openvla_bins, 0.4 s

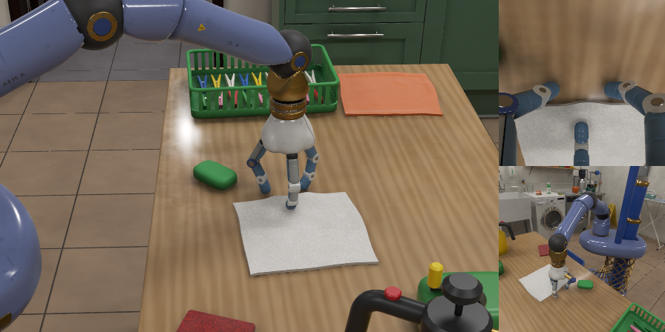R 64 41 1422, 1 86 51, 93 17 -31, 58, tips 0 -37 147, 32 19 147, -32 18 146. Camera 785, 0 -86 -52

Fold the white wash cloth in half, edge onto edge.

128 129 125 128 128 128 83 128 134 128 124 126 128 132 126 128
